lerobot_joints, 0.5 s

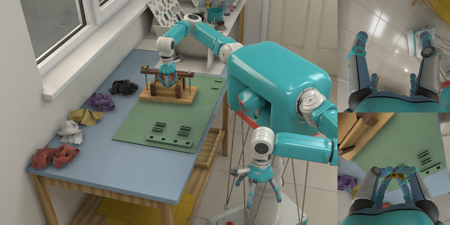R joints 16 97 -3 128 102 -93 -14, 311 -418 194, 0 0 -100, 56 83 0, 12, tips 0 -10 123, 11 0 122, 0 15 123, -13 0 123. L joints 66 92 -52 117 -77 93 -18, 384 396 215, 0 0 -100, 51 -86 0, 126, tips 0 73 123, 73 0 123, 0 -73 123, -73 0 123. Torso joints 403. Base. Camera 1036 1161 1224, -34 -75 -57, -89 45 -6
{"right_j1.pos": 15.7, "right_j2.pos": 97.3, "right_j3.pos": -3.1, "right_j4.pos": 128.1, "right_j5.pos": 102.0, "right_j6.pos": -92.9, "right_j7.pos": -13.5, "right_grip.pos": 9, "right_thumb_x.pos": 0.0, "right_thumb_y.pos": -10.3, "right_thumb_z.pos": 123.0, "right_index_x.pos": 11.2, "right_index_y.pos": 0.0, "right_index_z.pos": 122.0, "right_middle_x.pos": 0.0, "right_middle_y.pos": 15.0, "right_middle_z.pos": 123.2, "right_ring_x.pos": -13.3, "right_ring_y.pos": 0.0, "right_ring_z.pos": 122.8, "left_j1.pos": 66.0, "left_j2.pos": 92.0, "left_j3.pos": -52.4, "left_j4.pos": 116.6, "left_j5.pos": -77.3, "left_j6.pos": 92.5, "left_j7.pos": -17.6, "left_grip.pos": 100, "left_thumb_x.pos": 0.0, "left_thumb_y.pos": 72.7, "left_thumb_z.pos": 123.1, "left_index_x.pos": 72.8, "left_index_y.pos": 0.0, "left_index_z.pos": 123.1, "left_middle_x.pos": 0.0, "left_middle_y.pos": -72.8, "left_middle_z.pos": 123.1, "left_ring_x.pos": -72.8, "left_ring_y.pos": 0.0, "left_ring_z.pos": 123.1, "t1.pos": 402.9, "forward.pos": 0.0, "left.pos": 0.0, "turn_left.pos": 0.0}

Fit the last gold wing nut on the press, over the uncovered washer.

{"right_j1.pos": -10.3, "right_j2.pos": 88.5, "right_j3.pos": 29.4, "right_j4.pos": 132.2, "right_j5.pos": 101.1, "right_j6.pos": -103.3, "right_j7.pos": -36.9, "right_grip.pos": 0, "right_thumb_x.pos": -1.0, "right_thumb_y.pos": 0.8, "right_thumb_z.pos": 116.9, "right_index_x.pos": -0.8, "right_index_y.pos": 4.0, "right_index_z.pos": 115.0, "right_middle_x.pos": -4.0, "right_middle_y.pos": -8.0, "right_middle_z.pos": 109.2, "right_ring_x.pos": 7.7, "right_ring_y.pos": 4.0, "right_ring_z.pos": 108.8, "left_j1.pos": 65.8, "left_j2.pos": 91.9, "left_j3.pos": -52.5, "left_j4.pos": 116.7, "left_j5.pos": -77.5, "left_j6.pos": 92.3, "left_j7.pos": -17.5, "left_grip.pos": 100, "left_thumb_x.pos": 0.0, "left_thumb_y.pos": 72.7, "left_thumb_z.pos": 123.1, "left_index_x.pos": 72.8, "left_index_y.pos": 0.0, "left_index_z.pos": 123.1, "left_middle_x.pos": 0.0, "left_middle_y.pos": -72.8, "left_middle_z.pos": 123.1, "left_ring_x.pos": -72.8, "left_ring_y.pos": 0.0, "left_ring_z.pos": 123.1, "t1.pos": 405.1, "forward.pos": 0.1, "left.pos": 0.0, "turn_left.pos": 0.0}
